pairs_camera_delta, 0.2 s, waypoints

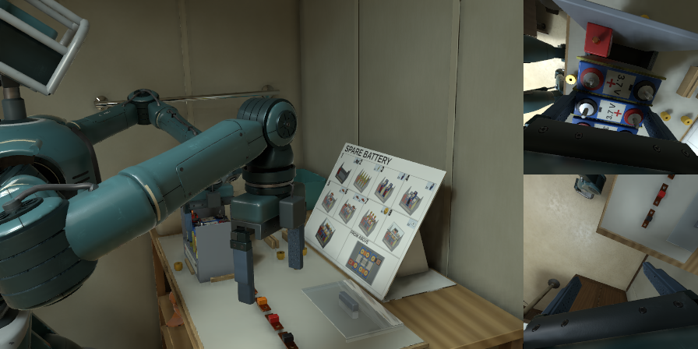R 15 137 656, 4 97 23, 57 -21 79, 110. L -124 145 1209, 4 97 23, 94 -12 32, 102. Base. Camera 1289, -5 -97 -23

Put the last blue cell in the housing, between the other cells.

R: position x=+0 y=+0 z=+0 | L: position x=-1 y=+1 z=+0 rotation rx=-0.2 ry=+0.0 rz=+0.2 grip=+8 | base forward=+0 left=+0 turn_left=+0.0
